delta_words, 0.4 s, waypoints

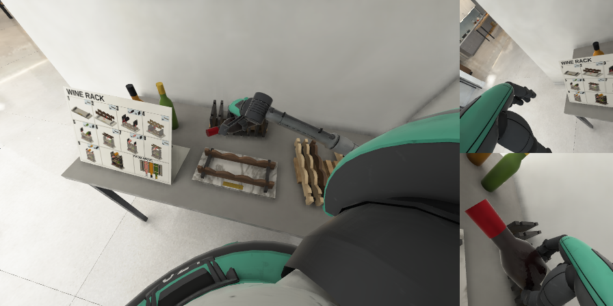R 50 436 478, 20 94 29, -53 -15 84, 51, tips 16 15 124, 24 81 125, 7 81 125, -10 43 56, -22 42 51. L -525 87 172, 0 100 0, 45 0 -89, 96, tips 15 12 123, 21 -106 124, 4 -106 125, -13 -107 122, -28 -104 102. Base. Head -27 50. Camera 603, 2 80 60, 100 -3 0

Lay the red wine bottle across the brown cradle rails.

R left 32 down 21 near 45 tipnear 2 ccw 17 tipright 7 close 15t501535490i498482497m499483496r500500500l500500500 L up 1 near 1 tipaway 0 B501500500 E501500
